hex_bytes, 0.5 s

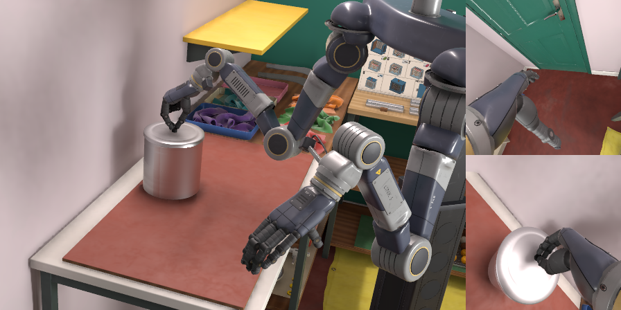R -107 693 1675, -1 100 5, -100 -1 0, 1, tips 15 40 122, 24 56 125, 6 55 125, -10 43 57, -21 41 52. L 147 609 906, 0 100 0, 86 0 50, 96, tips 15 29 113, 21 -123 113, 4 -123 114, -13 -124 111, -29 -119 91. Base. Camera 910, 4 42 91, 100 -9 0

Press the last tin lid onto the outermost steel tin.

81169662A82485D7FFAE97F672A81B8058C58148098D38158027FA83E7F97F4835800800800800800800000800800800800800800800800800800800800800800800800800800
